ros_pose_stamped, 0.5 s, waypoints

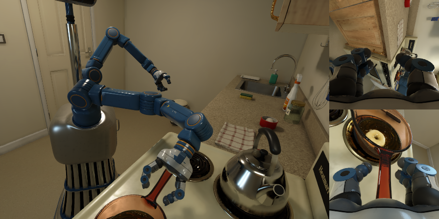R 268 -728 78, -68 -45 -58, -70 62 34, 47, tips 0 -35 116, 15 34 117, -16 35 117. L 523 90 124, 48 -72 -50, 28 -42 86, 45, tips 0 34 116, 15 -34 117, -15 -34 117. Camera 157 -1069 471, 28 87 -40, 96 -27 8
right_pose: {position: {x: 0.2677, y: -0.7276, z: 0.0775}, orientation: {x: 0.434, y: -0.774, z: 0.036, w: 0.459}}
right_gripper: {position: 0.0469}
right_thumb: {thumb_x: 0.0000, thumb_y: -0.0352, thumb_z: 0.1159}
right_index: {index_x: 0.0152, index_y: 0.0340, index_z: 0.1171}
right_middle: {middle_x: -0.0155, middle_y: 0.0345, middle_z: 0.1171}
left_pose: {position: {x: 0.5232, y: 0.0899, z: 0.1245}, orientation: {x: 0.829, y: 0.251, z: 0.144, w: 0.478}}
left_gripper: {position: 0.0453}
left_thumb: {thumb_x: 0.0000, thumb_y: 0.0343, thumb_z: 0.1161}
left_index: {index_x: 0.0149, index_y: -0.0335, index_z: 0.1175}
left_middle: {middle_x: -0.0148, middle_y: -0.0336, middle_z: 0.1174}

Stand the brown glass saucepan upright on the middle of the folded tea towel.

right_pose: {position: {x: 0.2677, y: -0.7273, z: 0.0774}, orientation: {x: 0.435, y: -0.774, z: 0.036, w: 0.459}}
right_gripper: {position: 0.0316}
right_thumb: {thumb_x: 0.0000, thumb_y: -0.0260, thumb_z: 0.1159}
right_index: {index_x: 0.0152, index_y: 0.0269, index_z: 0.1171}
right_middle: {middle_x: -0.0155, middle_y: 0.0273, middle_z: 0.1171}
left_pose: {position: {x: 0.5233, y: 0.0901, z: 0.1244}, orientation: {x: 0.827, y: 0.252, z: 0.149, w: 0.480}}
left_gripper: {position: 0.0451}
left_thumb: {thumb_x: 0.0000, thumb_y: 0.0340, thumb_z: 0.1163}
left_index: {index_x: 0.0149, index_y: -0.0335, index_z: 0.1178}
left_middle: {middle_x: -0.0148, middle_y: -0.0341, middle_z: 0.1177}
